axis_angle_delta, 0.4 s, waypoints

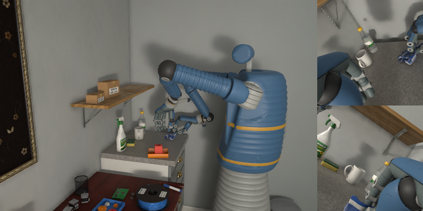R 556 -396 936, 57 0 -82, 82 0 57, 0, tips 27 65 196, 37 88 200, 8 84 198, -22 82 194. L 569 -79 1066, 0 0 -100, -77 64 0, 41, tips 27 -41 198, 37 -108 199, 7 -108 199, -22 -109 194. Camera 128 1709 1637, 26 -94 -21, -96 -27 0

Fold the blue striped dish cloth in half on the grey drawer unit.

right position: -1.5 -0.1 -1.6; rotation: 0.92 0.37 0.13 0.6; thumb: 0.3 1.8 -0.7; index: -0.1 -1.3 -0.5; middle: 0.0 -0.5 -0.2
left position: 0.0 0.0 0.0; gripper: 4.1; thumb: 0.0 -0.1 0.0; ring: 0.0 0.0 0.0
